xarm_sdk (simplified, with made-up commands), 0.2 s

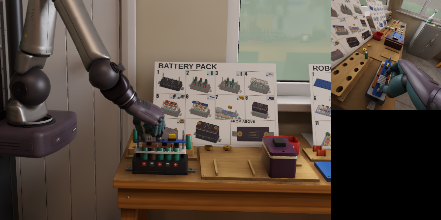R 422 -9 95, -6 37 -93, 99 17 0, 11, tips 16 29 124, 15 66 125, 6 43 71, -10 40 63, -21 39 57. Base. Camera 734 -1326 475, -20 96 -22, 98 20 1
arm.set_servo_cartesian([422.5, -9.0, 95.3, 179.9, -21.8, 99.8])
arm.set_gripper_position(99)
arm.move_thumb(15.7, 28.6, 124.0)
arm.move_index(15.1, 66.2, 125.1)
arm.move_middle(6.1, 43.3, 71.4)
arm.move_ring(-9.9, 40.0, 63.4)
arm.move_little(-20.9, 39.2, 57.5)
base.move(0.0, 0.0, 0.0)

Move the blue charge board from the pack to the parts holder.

arm.set_servo_cartesian([422.3, -9.5, 116.7, 179.8, -21.9, 99.8])
arm.set_gripper_position(0)
arm.move_thumb(16.7, 41.6, 120.0)
arm.move_index(17.1, 52.2, 121.1)
arm.move_middle(6.1, 43.3, 68.4)
arm.move_ring(-10.0, 40.1, 61.3)
arm.move_little(-19.9, 39.2, 54.5)
base.move(-0.1, 0.0, 0.0)
